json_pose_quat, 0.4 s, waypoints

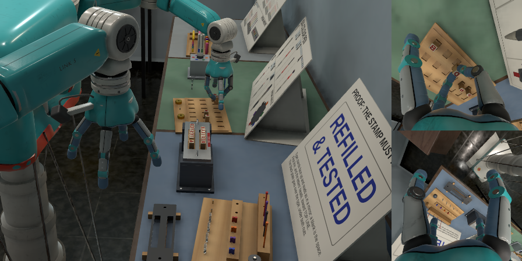R 340 -319 251, 0 0 -100, 0 100 0, 126, tips 0 -73 123, 72 0 123, 0 72 123, -72 0 123. L 496 373 55, 0 0 -100, 99 17 0, 7, tips 0 10 123, 83 0 118, 0 -10 123, -84 0 118. Base. Camera 516 -965 678, -5 87 -49, 100 9 5
{"right": {"position": [0.340, -0.319, 0.251], "rotation": [0.001, 0.000, -1.000, 0.000], "gripper": 0.126, "thumb": [0.000, -0.073, 0.123], "index": [0.072, 0.000, 0.123], "middle": [0.000, 0.072, 0.123], "ring": [-0.072, 0.000, 0.123]}, "left": {"position": [0.496, 0.373, 0.055], "rotation": [0.000, 0.646, 0.764, 0.001], "gripper": 0.007, "thumb": [0.000, 0.010, 0.123], "index": [0.083, 0.000, 0.118], "middle": [0.000, -0.010, 0.123], "ring": [-0.084, 0.000, 0.118]}, "base": [0.000, 0.000, 0.000]}

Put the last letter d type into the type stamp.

{"left": {"position": [0.492, 0.340, 0.133], "rotation": [-0.006, 0.652, 0.757, -0.032], "gripper": 0.000, "thumb": [0.000, 0.001, 0.117], "index": [0.078, 0.000, 0.121], "middle": [0.000, 0.003, 0.116], "ring": [-0.076, 0.000, 0.122]}}
